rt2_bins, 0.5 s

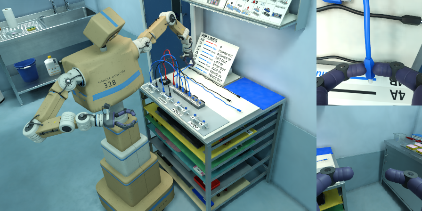R 478 -198 373, 64 76 -9, 77 -64 0, 40, tips 0 -28 130, 0 28 131. L 5 755 72, 0 12 -99, -100 6 0, 6, tips 0 12 129, 0 -11 130. Base. Camera 1321 -792 1157, -61 54 -58, 71 70 -10

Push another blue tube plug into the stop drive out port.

0 128 128 128 128 128 128 176 128 128 128 128 128 128 151 79 214 57 129 191 255 128 128 128 128 128 128 128 128 128
